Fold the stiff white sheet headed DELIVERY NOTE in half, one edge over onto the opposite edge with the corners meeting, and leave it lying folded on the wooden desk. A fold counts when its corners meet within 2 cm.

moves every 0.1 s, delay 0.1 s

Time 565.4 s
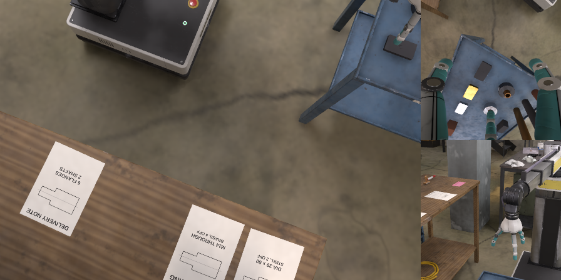C583 R631766367499600500536500593142t500418647i571541647m429541647e609704378

hold
R493500497499501500500t500504500i497498500m503498500
R481500492499503499500t500507500i494497500m506497500
R466500487498505498500t500510500i492495500m509495500
R456499483497506497500t500503501i496498502m504498502
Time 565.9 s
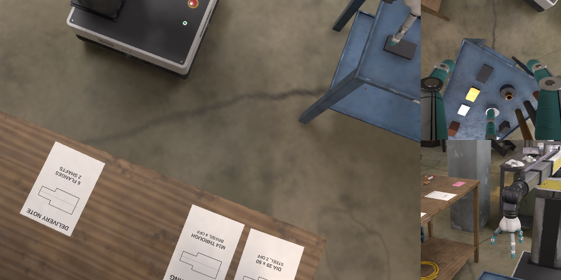C583 R624766364501600498540501592133t500425647i565537647m435537647e601704376

R450499480496507497500t500511502i485491503m515491503
R449499479496507497500t500498499i499500499m501500499
R449499479496508498500t500500499
R450499480495508498500t500500499i501500499m499500499
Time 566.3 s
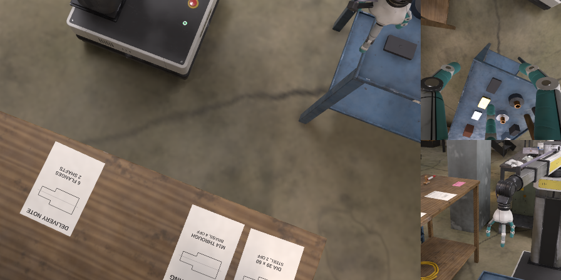C583 R603766355504600493549504587123t500428647i559534648m441534648e580704373

R450499480495507498500t500514501i484491501m516491501
R450499479495507498500t500502500i499499500m501499500
R450499479496507498500t500497499i505503498m495503498
R450498480496507498500i510506498m490506498
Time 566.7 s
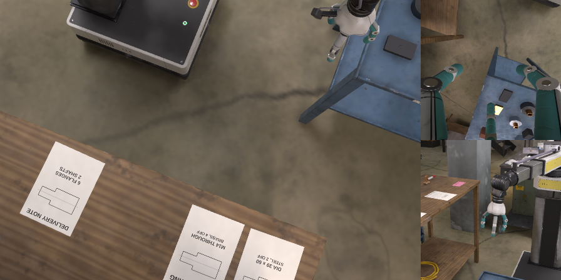C583 R586765348506599486557508582109t500435648i553531648m447531648e564704371

R449498480495508498500
R449498480495508499500
R450498480495507499500
R450497479495507499500
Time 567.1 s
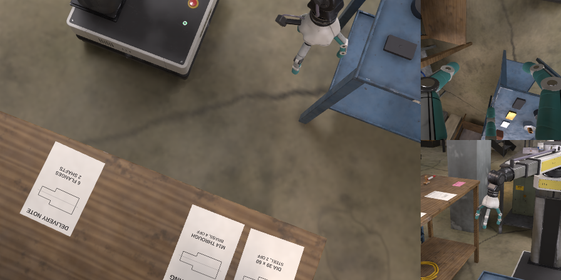C583 R565765340507598480566511575124t500430647i561535647m439535647e544704369

R450497480495508499500
R450497480496508499500
R450497480496507499500
R450496479495507499500
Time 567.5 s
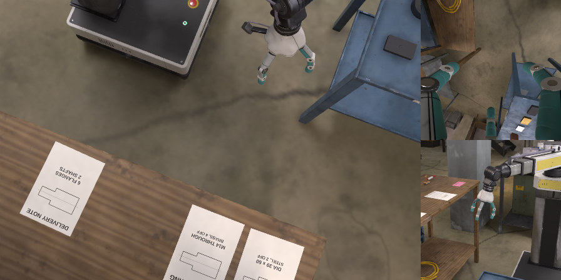C583 R544763331507596473573514567124t500430647i561535647m439535647e526704367

R450497480495507500500
R451496480495508500500
R450496480495508500500
R450496480495507500500
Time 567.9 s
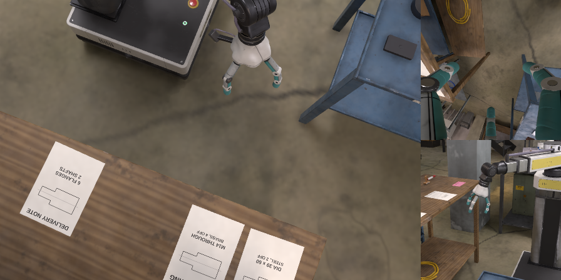C583 R524762323504594466580517558124t500430647i561535647m439535647e509704364

R450497480495507500500
R451496479494507500500
R450496480494508500500
R450495480495508500500
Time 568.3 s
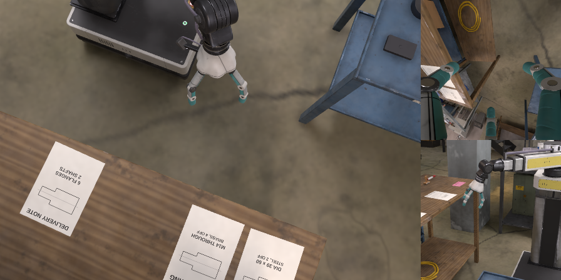C583 R501760313501591458586521547125t500430647i561535647m439535647e490704361

R450495480495508500500
R450495479495507501500
R450495480495507501500
R451495480495508501500
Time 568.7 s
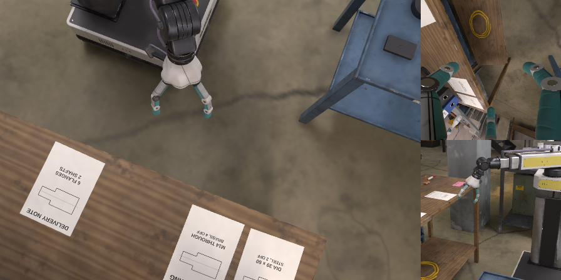C583 R482759306497588453590523538125t500430647i561535647m439535647e479704359

R451495480495508501500
R451495480495508501500
R450494479495507501500
R450494480495507502500
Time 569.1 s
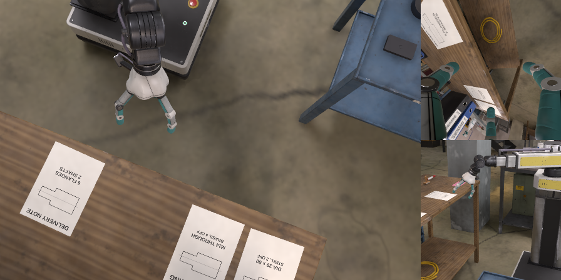C583 R462757298491585448593526526125t500430647i561535647m439535647e465704354

R450494480495507502500
R451494480495508502500
R451494479495508502500
R451494479495508502500
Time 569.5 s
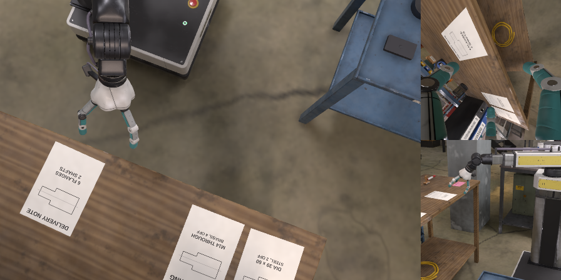C583 R439754288483581444595529513125t500430647i561535647m439535647e449704348

R451494480495507502500
R451493480495507502500
R457494482496507502500
R466495486497506502500
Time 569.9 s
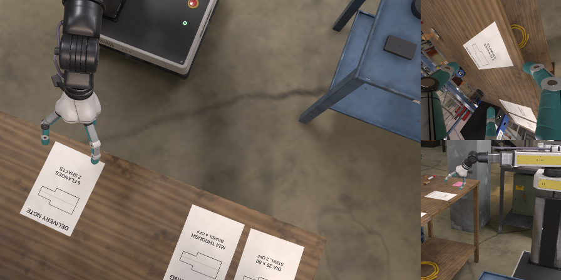C583 R421752281476577441595532503125t500430647i561535647m439535647e439704343

R480497492
R491498497
hold
hold
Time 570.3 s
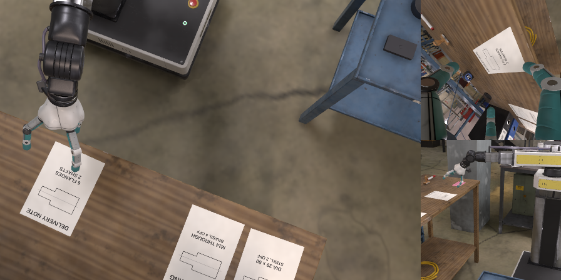C583 R414751278473575440594533499125t500430647i561535647m439535647e433704339

hold
R500502500
R500507500e500507500
R500514500e500514500
R500521500e500520500
R500527500e499523498
